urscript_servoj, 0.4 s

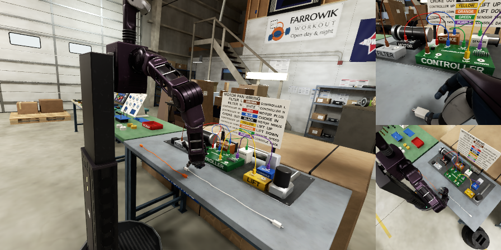R joints -7 72 -60 87 30 27 68, 260 -291 43, -3 65 -76, 100 5 0, 15, tips 13 20 104, 13 59 106, 5 37 63, -8 33 56, -18 33 50. Torso joints 882. Base. Camera -320 -919 463, 63 74 -24, 77 -63 8
servoj([-0.1213, 1.2532, -1.0521, 1.5186, 0.5156, 0.4765, 1.1881])
rq_move(208)
set_thumb([0.013, 0.020, 0.104])
set_index([0.013, 0.059, 0.106])
set_middle([0.005, 0.037, 0.063])
set_ring([-0.008, 0.033, 0.056])
set_little([-0.018, 0.033, 0.050])
set_torso([0.882])
set_base([0.000, 0.000, 0.0000])

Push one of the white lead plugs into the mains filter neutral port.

servoj([-0.0963, 1.1389, -1.0727, 1.4316, 0.4770, 0.4634, 1.1715])
rq_move(209)
set_thumb([0.012, 0.020, 0.104])
set_base([0.000, 0.000, -0.0001])
